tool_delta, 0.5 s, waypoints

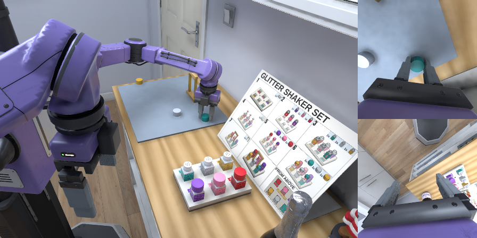R -131 331 279, 0 100 0, 9 0 100, 94. L 118 627 887, 0 100 0, 93 0 -37, 34. Base. Camera 654, 0 59 81, 100 -1 0

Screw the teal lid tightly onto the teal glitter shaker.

R500500500 L486500482500500487490 B500500500
